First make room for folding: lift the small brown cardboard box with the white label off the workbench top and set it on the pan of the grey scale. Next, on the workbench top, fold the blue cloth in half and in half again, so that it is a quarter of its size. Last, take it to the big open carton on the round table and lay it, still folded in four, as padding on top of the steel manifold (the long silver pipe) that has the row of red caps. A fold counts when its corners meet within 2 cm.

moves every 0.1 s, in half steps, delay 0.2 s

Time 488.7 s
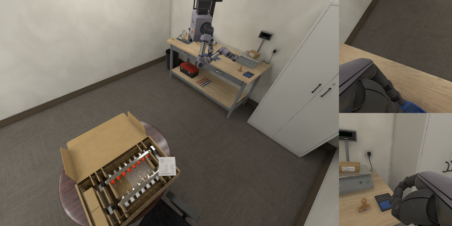C549 R705720668522583551598480491000t533578594i526610621m505540564r489537559l473536554e597721641 L671779818500595530484471594000t511459626i521448626m505457565r488460558l473461553e592712818

Ll500499499
Lm500499499r500498499
L500488506498500498500
L502464520498502496500
L504446536496502494500
L506440542496502492500
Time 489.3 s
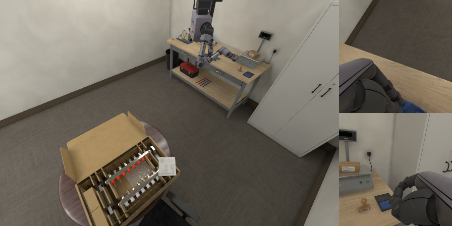C549 R705720668522583551598480491000t533578594i526610621m505540564r489537559l473536554e597721641 L671778818501596529484471594000t511459626i521448626m505455563r488457556l472460551e592712819

L507448548496500492500
L509460554494500490500
L509470564492500490500
L509480570492500490500
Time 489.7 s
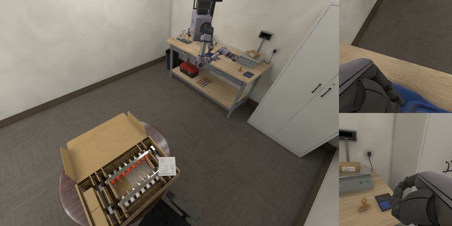C549 R705720668522583551598480491000t533578594i526610621m505540564r489537559l473536554e597721641 L672767826506596527484474595000t510459626i521449626m505455563r488457556l472460551e590698836

L511488570494498490500
L511496570494498488500
L513506570492498488500
L513520568492496488500
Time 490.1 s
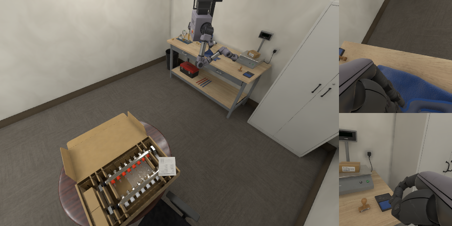C549 R705720668522583551598480491000t533578594i526610621m505540564r489537559l473536554e597721641 L675763840512597523482480596000t510459625i521449626m505455563r488457556l472460551e592681849

L513530562492496490500
L511538560494496490500
L513542556494494492500
L513546556494494492500
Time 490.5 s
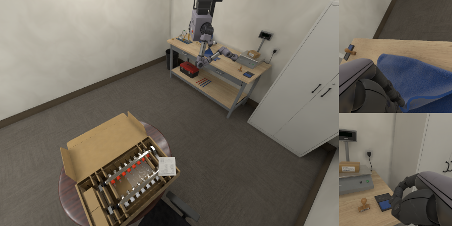C549 R705720668522583551598480491000t533578594i526610621m505540564r489537559l473536554e597721641 L678766853520596518478487597000t510459625i521449626m505455563r488457556l472460551e596680850

L511548552494494492500
L511552550496494492500
L509552544496494494500
L508546534498496496500
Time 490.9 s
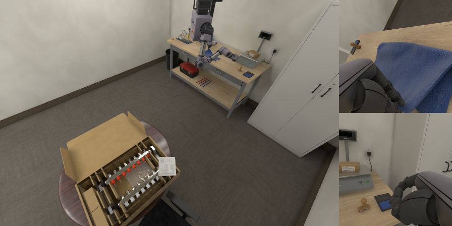C549 R705720668522583551598480491000t533578594i526610621m505540564r489537559l473536554e597721641 L680775865525596513474493596000t510459625i521449626m505455563r488457556l472460551e604690845

L506542532500496498500
L504534520
hold
L500506502500500502500
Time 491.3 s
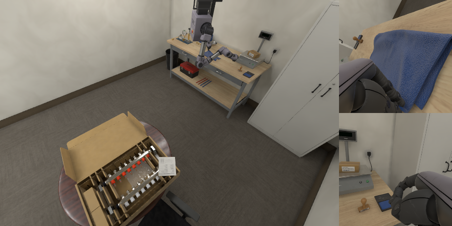C549 R705720668522583551598480491000t533578594i526610621m505540564r489537559l473536554e597721641 L682785872528595512470497595000t509458625i521449626m505455563r488457556l472460551e621695839

hold
hold
hold
R500506502500500502500 L498498502t507480493i499516493
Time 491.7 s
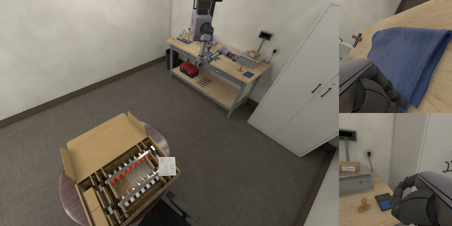C549 R705720668522583551598480491000t533578594i526610621m505540564r489537559l473536554e597721641 L682787873528595511470498595000t509458625i521449626m505455563r488457556l472460551e629694837

R500510504500500504500 L500496504t506491497i499506497m500501503r500501503l500501502
R500514504500500504500 L500494508t505510500i501489501m500501504r500503506l500501504
R500514504500500504500 L502492508t506520500i502478501m500503509r500501507l501502508
R500514504500500506500 L500492506t506524499i502477499m500501509r500501506
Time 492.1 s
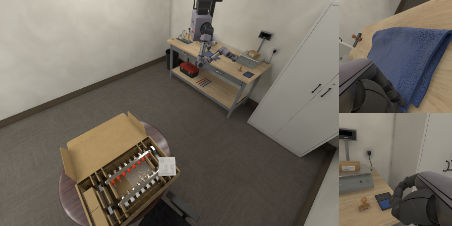C549 R705721669521584551598481491000t533578594i526610621m505540564r489537559l473536554e597721642 L682787874528595512470497595000t509459625i521449626m505455563r488457556l472460552e629694837

R500514504 L500490506m500500506r500501505
R500514504500500504500 L500484508t500507499i500495499m500499503r500501503
R500514504500500504500 L500472510500498500500t500501500
R500512504498500504500 L500448508496490504500
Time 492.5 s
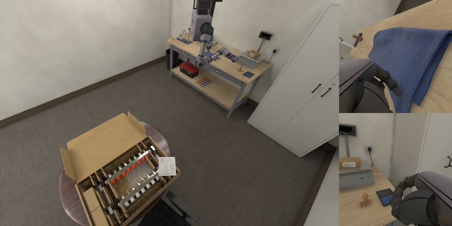C549 R705724670518584551598485491000t533578594i526610621m505540564r489537559l473536554e598722645 L683785875528595512470497595023t515480624i523427625m505457573r489460564l473462559e629693838

R500512504498500504500 L498426498490480506500t500499500
R500512504500500504500 L502422480486474508500
R500514504500500506500 L507432454482470510500
R500514504 L513448430480468510500
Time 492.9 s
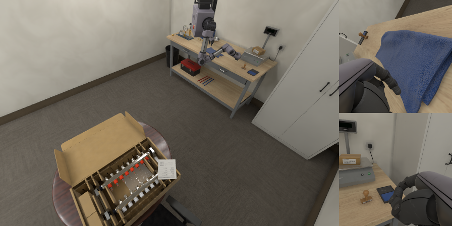C549 R705726670516585551599487491000t533578594i526610621m505540564r489537559l473536554e598722648 L683775876524596511464499593025t515481624i523426625m505457574r489460566l473462559e616690843

R500512504500500504500 L517464416480468510500
R500514504500500506500 L517472408480468510500
R502514502 L519476404480466510500
R502512504498500504500 L519478408482466510500
